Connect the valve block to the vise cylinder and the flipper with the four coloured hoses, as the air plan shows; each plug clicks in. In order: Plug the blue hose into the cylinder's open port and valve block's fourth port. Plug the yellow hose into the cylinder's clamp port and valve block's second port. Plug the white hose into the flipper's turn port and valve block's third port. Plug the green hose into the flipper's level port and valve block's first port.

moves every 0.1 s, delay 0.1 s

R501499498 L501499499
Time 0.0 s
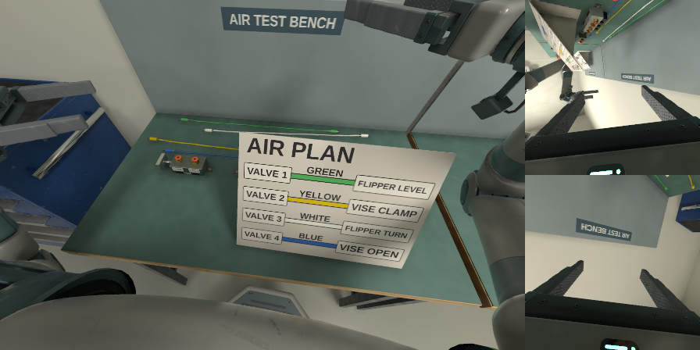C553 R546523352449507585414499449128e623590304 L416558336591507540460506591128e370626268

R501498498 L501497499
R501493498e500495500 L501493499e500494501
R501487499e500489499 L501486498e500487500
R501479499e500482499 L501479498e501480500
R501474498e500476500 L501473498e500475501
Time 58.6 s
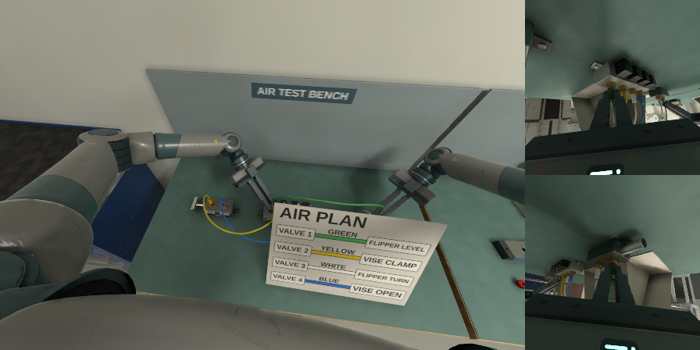C554 R599666326437564457556499417011e648577282 L508665336555561443572500569011e402592335

hold
hold
R500497500500500500511 L498497499500500500511
hold
hold
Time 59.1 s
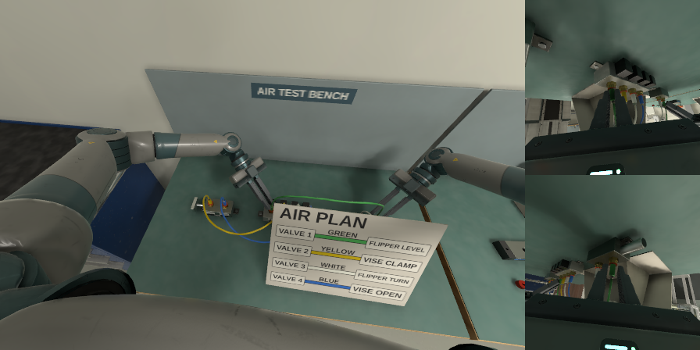C554 R599665326437564457556500417022e648577282 L508665335555561443572500569022e402592335

hold
R499499499 L499500500
R507492504502500497500 L493493506502500502500
R516482510505500493500 L485484515506500505500
R524471516508500489500 L478473523510500509500
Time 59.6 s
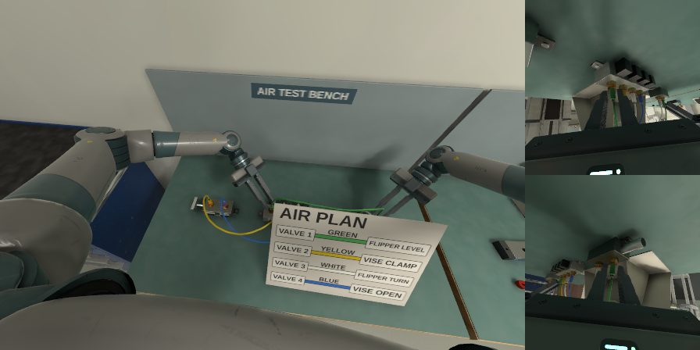C554 R602663328439567459556500417022e649575281 L506663338554564445572500570022e400589335

R527464519509500486500 L476466526512500511500e491455512
R526459520510500485500 L477460526513500513500e494450513
R523455520510500484518 L480457525513500513518e495449511
R518453518510500484500 L485454522514500513500e501451511
R513453516510500485500 L489454519513500512500e504451510
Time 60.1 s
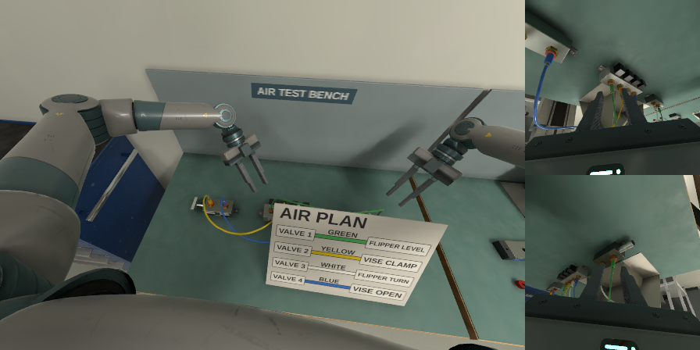C554 R612648336453583469556500417040e653563278 L498648348542580457572500570040e397572339

R508464510508500489500 L493465512510500509500e507466508
Le506481505
L498493501
hold
R499499500
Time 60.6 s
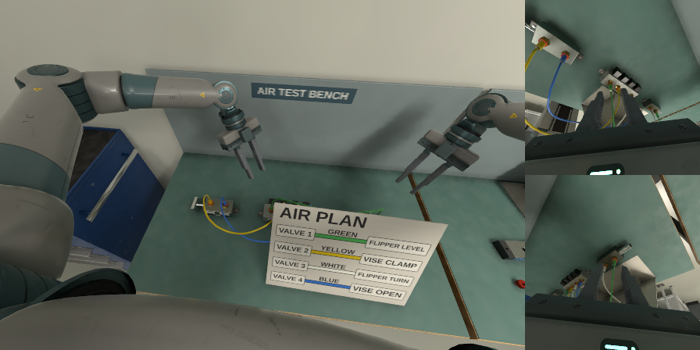C554 R615637340464590476556500417040e656553275 L496637353534588466572499570040e397558342

hold
hold
hold
R499499498 L499499498
R498499498
hold
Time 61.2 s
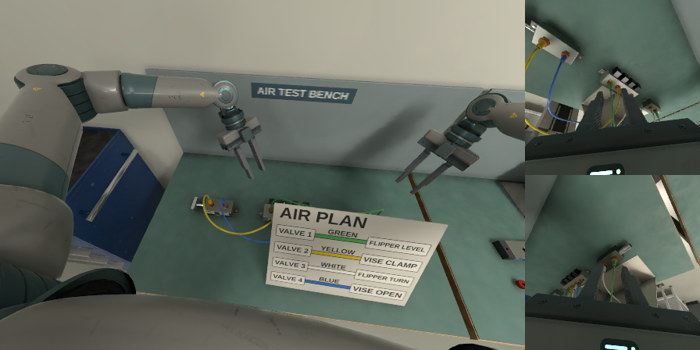C554 R615637340464590476556500417040e656553275 L496637352534588466572499570040e397558342

hold
hold
hold
hold
hold
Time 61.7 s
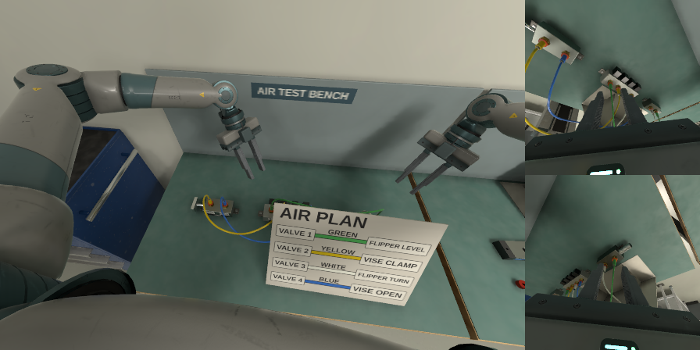C554 R615637340464590476556500417040e656553275 L496637352534588466572499570040e397558341

hold
hold
hold
hold
hold
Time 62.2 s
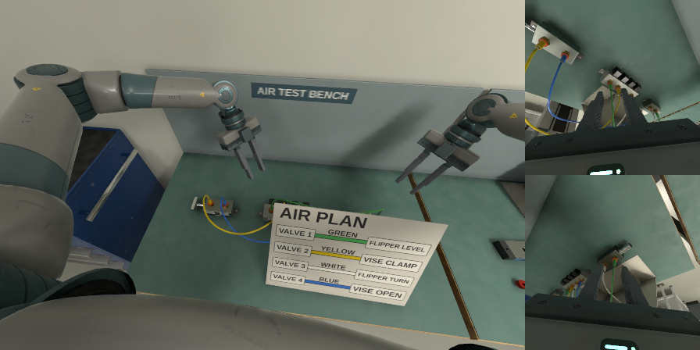C554 R615637340464590476556500417040e656553275 L496637352534588466572499570040e397558341

done
